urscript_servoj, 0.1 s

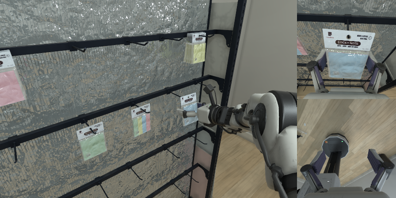R joints 157 0 78 0 -79 0, 564 -248 1172, 0 0 -100, 0 -100 0, 96. L joints 116 -6 61 80 49 126, 844 336 1013, 69 69 -24, 71 -71 0, 82. Torso joints 579. Camera 168 375 1383, 88 15 -44, 16 -99 -2
servoj([2.7369, -0.0001, 1.3626, 0.0002, -1.3714, 0.0000]) # right
rq_move(0) # right
servoj([2.0242, -0.1121, 1.0724, 1.3895, 0.8490, 2.1926]) # left
rq_move(36) # left
set_torso([0.579])

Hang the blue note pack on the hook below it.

servoj([2.0059, -0.1011, 1.0476, 1.3820, 0.8436, 2.1866]) # left
rq_move(61) # left
